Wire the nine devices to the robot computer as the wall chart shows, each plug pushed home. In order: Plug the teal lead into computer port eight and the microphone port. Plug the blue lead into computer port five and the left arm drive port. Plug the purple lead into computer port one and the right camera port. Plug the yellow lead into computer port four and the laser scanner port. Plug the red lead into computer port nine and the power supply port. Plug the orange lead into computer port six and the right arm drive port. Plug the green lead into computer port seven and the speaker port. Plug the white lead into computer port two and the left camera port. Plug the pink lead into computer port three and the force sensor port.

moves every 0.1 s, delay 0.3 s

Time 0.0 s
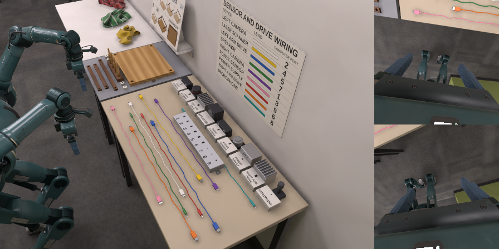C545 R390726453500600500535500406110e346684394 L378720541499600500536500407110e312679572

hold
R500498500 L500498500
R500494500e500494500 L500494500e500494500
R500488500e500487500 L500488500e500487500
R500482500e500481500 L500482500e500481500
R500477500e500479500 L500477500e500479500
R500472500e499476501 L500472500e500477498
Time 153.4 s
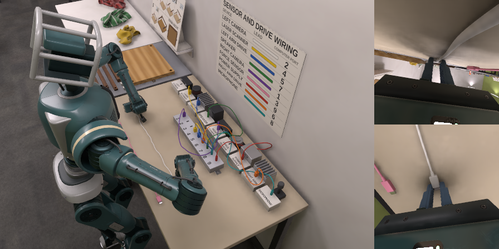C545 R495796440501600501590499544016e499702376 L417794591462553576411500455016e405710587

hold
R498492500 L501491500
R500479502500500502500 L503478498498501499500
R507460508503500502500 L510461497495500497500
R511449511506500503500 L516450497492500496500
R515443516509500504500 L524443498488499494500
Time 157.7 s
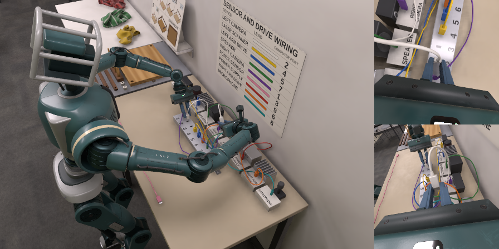C545 R538750506461550577589500545016e507712411 L498782548525584452410501455016e414713582

L499506501
L498506503
L498506503
hold
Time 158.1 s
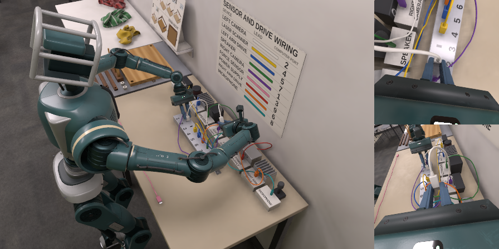C545 R538750506461550577589500545016e507712411 L499783548525584452411501455016e414714581

hold
L498510503502499502500
L498515503
L498517504
L498518504
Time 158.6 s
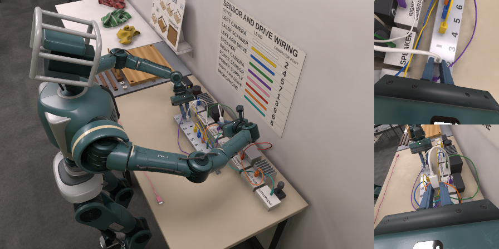C545 R538750506461550577589500545016e507712411 L499783548525584452411501455016e414714581

L499514503
L500513501
L500509501
L499505501
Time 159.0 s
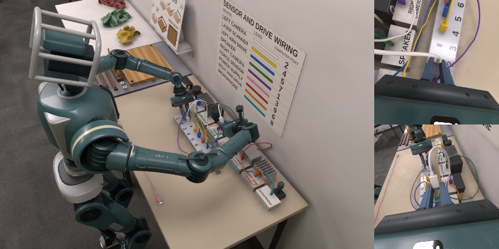C545 R538750505461550577589500545016e506712411 L499784548525584452411501455016e414715581

L499504502
hold
hold
hold
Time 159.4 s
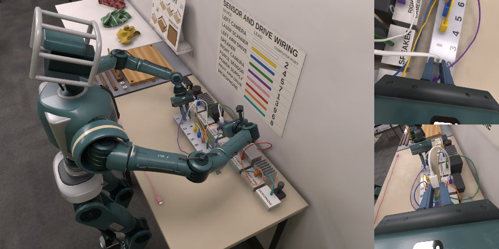C545 R538750506461550577589500545016e507712411 L499784548525585453411501455016e414715581

L500500500500500500500
hold
hold
hold
L500501501500500500510
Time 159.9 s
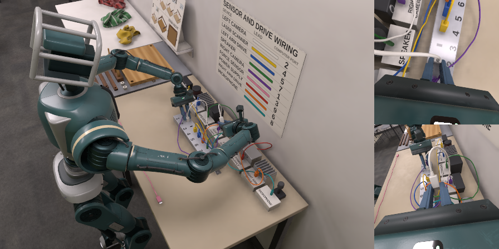C545 R538750506461550577589500545016e507712411 L499784548525585453411501455016e414715581

L500501501500500500509
L500501500
hold
L500500500
R495500503 L499492502501500500500
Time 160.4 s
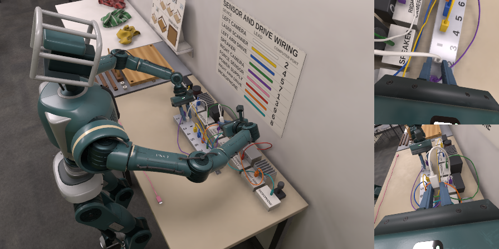C545 R538750506461550577589500545016e507712411 L499785548525585453411501455025e414715581

R490500506 L497482505501499501500
R483500509 L496468505498493501500
R477500512 L497459503495485502500
R474500515 L499459498492476503500e481480513
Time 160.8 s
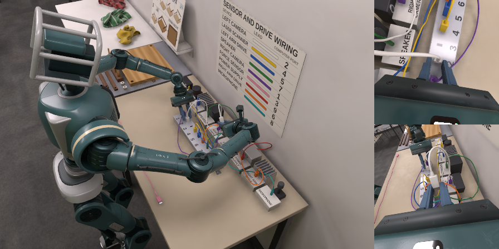C545 R536750507461550577589500546016e506712411 L498781549524585454411501454025e413713582

R474500516 L502464492489470505500e485481510
R476501516 L503470489488467505500
R478500517 L503472489488466505494
R480501518 L503475486487465505500
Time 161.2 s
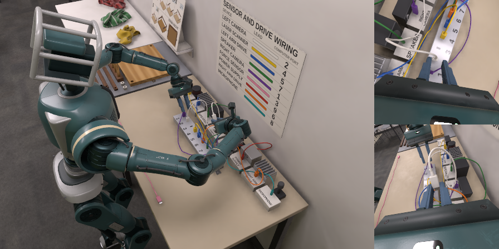C545 R528750512461550577589500545016e506713409 L497767549533582454425493434025e406706587

R482500519e501498509 L503477483487465505500
R485500519e501497511 L503480480487466505500
R488499520e500499513 L502481480488466505500
R489500521e500500515 L502482479488465505500e505497497
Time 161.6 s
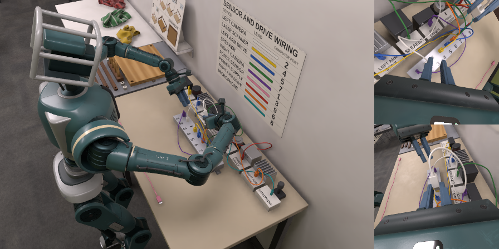C545 R519750519460550577589500546016e506713411 L499756543549577460466475410019e402700589

R490501521500501500500e499501515 L502482480487465505500
R492500518e499500513 L502485483488469504500
R493500514e499499510 L502487487491476503500
R497500507 L500493492495486502500
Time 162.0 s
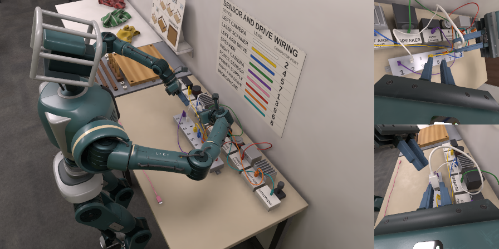C545 R514750528460550577589500546016e506713417 L499748535560576473512458410019e404698589

R498500503
hold
hold
hold
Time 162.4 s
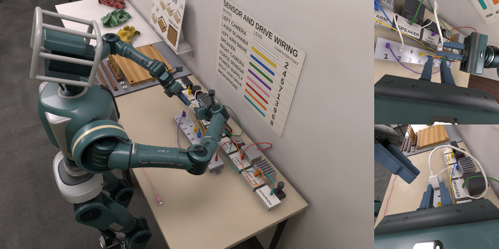C545 R511750532461550577589500545016e506712420 L500744530563576483539450422019e408697587

L505501501500499500500
L510502503
L515503505
L518504507499499500500
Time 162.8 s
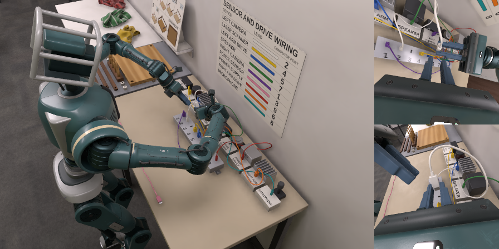C545 R511750533461550577589500545016e506712420 L500744530563576483539450423019e408697587

L517505506
L514507503500499500500
L509506501
L505505499
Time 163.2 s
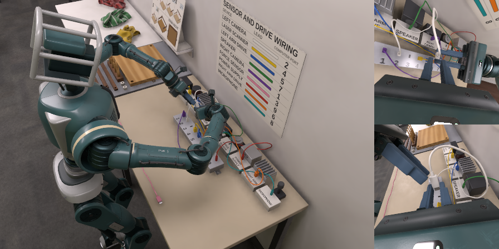C545 R511750532461550577589500545016e506712420 L507745532563576483540450423019e412698586

hold
L501501500
hold
L500500500500500500481
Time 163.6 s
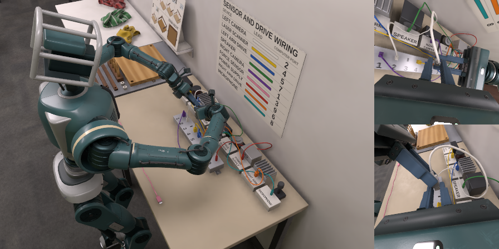C545 R511750532461550577589500545016e506712420 L510747532563576484540450424019e414700584

L500500500
hold
hold
hold
hold
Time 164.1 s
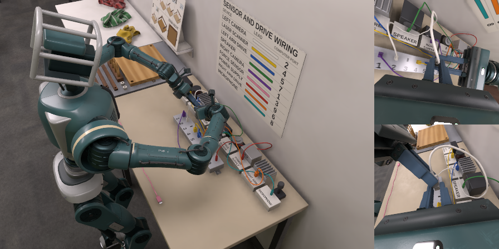C545 R511750532461550577589500545016e506712420 L510747532563576484540450424010e414700584

hold
hold
R500500500500500500510
R500500500500500500509
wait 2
R501498497 L499498501
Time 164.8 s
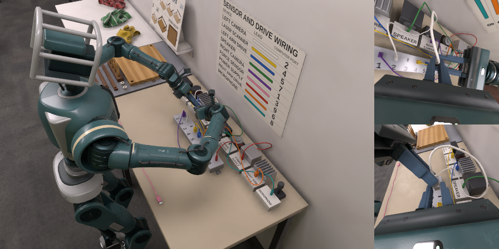C545 R511750532461550577589500545026e506712420 L510747532563576484540450424009e414700584

R504495491 L498494505
R504493480498500498500 L495491517502500501500
R500494468493500496500 L491492533504500502500
R491500458485500493500e506468470 L487497548506500503500
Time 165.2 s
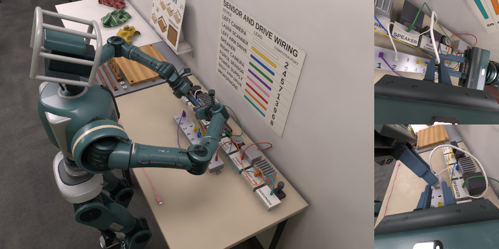C545 R512749531461550577589500545025e506712419 L509746533563576484540450423009e413699585

R479509452477500489500e505454473 L485502559507500504500
R470517449471499486500 L485506564508501505500
R466520447469499485500 L484508566509501505500e476496507
R466521445468500484500 L484508567509500504500e477496506
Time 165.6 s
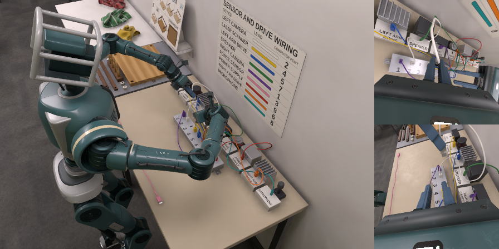C545 R507750513469571563590500545025e508700407 L504745555560580491542459419009e404696589

R467522445469500484500 L484507566509500504500e479495505
R469524447469500485500 L485507565509500504500
R470525448468499485500 L485506566509500505500
R470526448468499484500 L485507566509500505500
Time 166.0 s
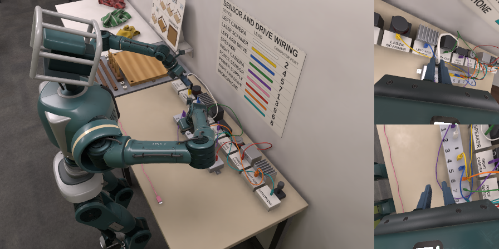C545 R494758493485594531590500545025e508681406 L498748579556583499543470415009e394695591

R470526448468499484500e494489555 L484508566509500504500
R470525448469500484500 L485516562510500504500
R470523450469499484500 L487527555510500504500
R470524451469499485500 L491540543509501504500
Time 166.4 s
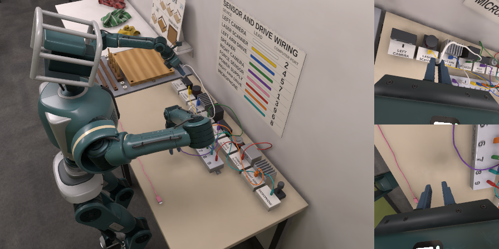C545 R481769472506599488589501545025e506674422 L492751606550586510545484412009e390696592

R470524452469499485500e483549559 L495549530508500504500e513515496
R474522460473500486500e486564538 L499548517505500502500e516515496
R480519470479499489500e487559524 L502537508503500501500
R488514481486499493500 L502524503
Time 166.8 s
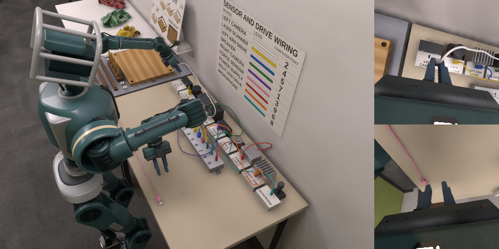C545 R467781449528577443589500545025e500685448 L487768626545587521545499411009e393701591

R494506492
hold
hold
hold
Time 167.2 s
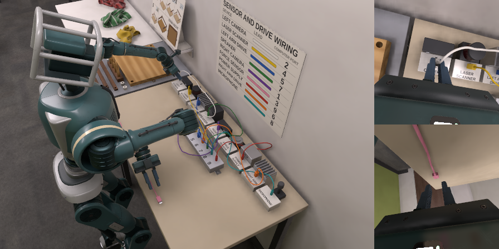C545 R463786442535564432589500545025e496702455 L488777627544587523545500411009e397705590

hold
L503504501500500499500
L506507502
L506510501500500499500
L504510501
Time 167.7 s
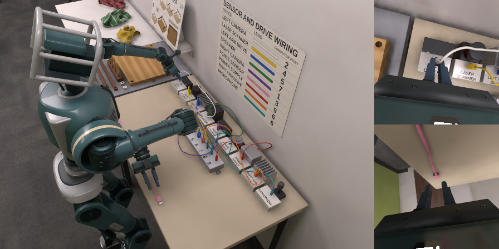C545 R463786442535564432589500545025e496702455 L488776627544587523545500411009e398705590

L501510500
L501508500
L502506501
L502506501
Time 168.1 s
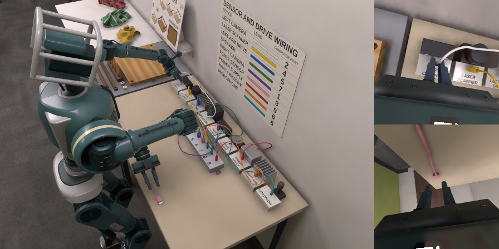C545 R463786442534564432589500545025e496702455 L490781628545586523545500411009e400708588

L500508500
L498512498
R501500501 L497517498
L497522498
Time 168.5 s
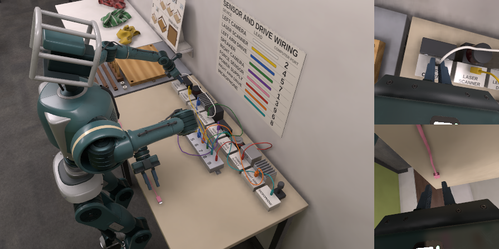C545 R463786442535565432589500545025e496702455 L490782628546586523545500411009e401708588

L499523499
L501521500
L501512500
L500503499
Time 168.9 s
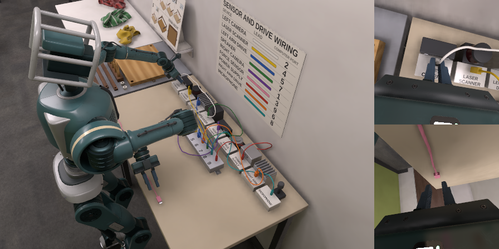C545 R463786442535565432589500545025e496702455 L490783628548585524545500411009e400709588

L500502499
hold
hold
L500502499500500500510
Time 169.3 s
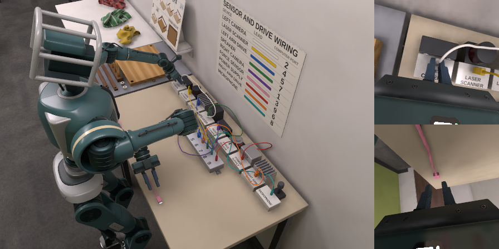C545 R463786442534564432589500545025e496702455 L490784628546586523545500411009e401710588

L500502499500500500509
hold
hold
hold
L500501500
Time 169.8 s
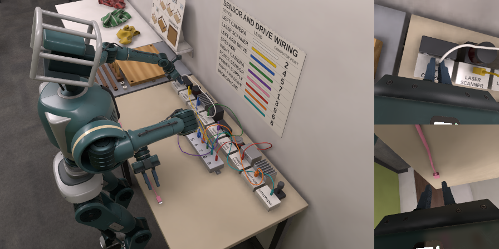C545 R463786442534564432589500545025e496702455 L490784628546585523545500411009e401710588

L496495498
L490486495
L483474493
L477461490e466475511
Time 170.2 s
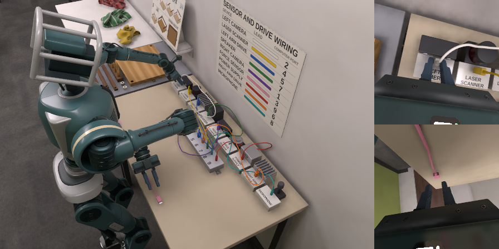C545 R463786442534564432589500545025e496702455 L490784627546586523545500411018e400709588

L474453488500503501500
L472448486500507503500
L465457482501514506500
L453472477502522509500
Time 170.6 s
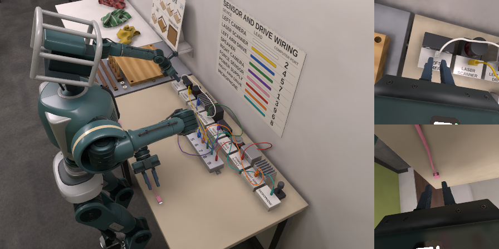C545 R463786442534564432589500545025e496702455 L483773624546586523545500411018e387701592

L441488472503528511500
L436497469503531512500
L435505468503532512507
L436514469503532512500
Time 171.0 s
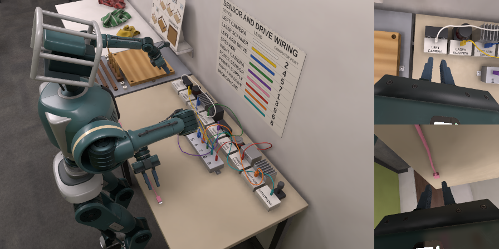C545 R463786442534564432589500545025e496702455 L463757614541590514517507402018e367695592

L436523470503533513500
L437530471503533513500
L439534472503532512500
L440534473503531512500
